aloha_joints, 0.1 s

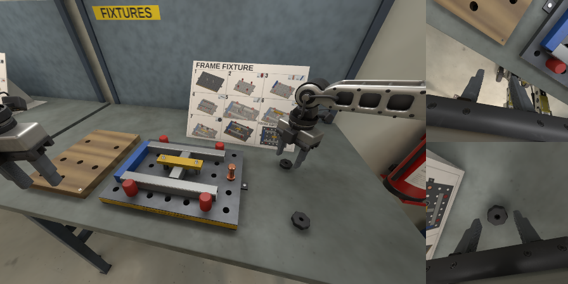R joints 106 52 -113 93 -81 79 -75, 478 -284 44, 0 0 -100, -91 -40 0, 58. L joints 100 73 -85 115 99 -102 -136, 375 322 132, 0 0 -100, 2 -100 0, 46. Torso joints 356. Base. Head -6 37. Camera 126 -9 393, 79 -8 -61, -10 -100 0
[1.740, 1.266, -1.485, 2.003, 1.723, -1.775, -2.365, 0.42, 1.842, 0.899, -1.976, 1.620, -1.409, 1.380, -1.316, 0.53, 0.356, 0.000, 0.000, 0.000, -0.100, 0.650]

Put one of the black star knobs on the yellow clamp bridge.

[1.740, 1.267, -1.485, 2.003, 1.723, -1.775, -2.365, 0.42, 1.800, 0.896, -1.985, 1.617, -1.436, 1.336, -1.311, 0.53, 0.356, 0.000, 0.000, 0.000, -0.099, 0.650]
